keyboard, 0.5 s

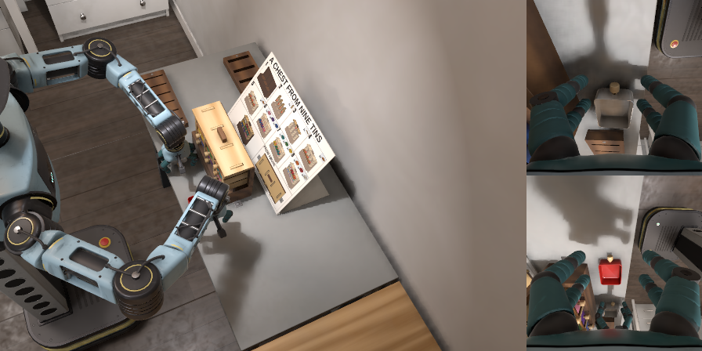R -56 1241 579, -6 99 13, -90 0 -44, 71, tips 19 -44 131, 19 43 131, -19 43 131, -19 -43 131. L -167 1323 819, 2 99 15, -94 7 -32, 65, tips 19 41 131, 19 -41 131, -19 -41 131, -19 41 131. Base. Camera 1352, 7 86 51, 100 -8 0

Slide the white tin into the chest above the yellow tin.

L> f4 x60 thumb 0 -21 -5 index 0 31 -9 middle 0 31 -9 ring 0 -31 -9
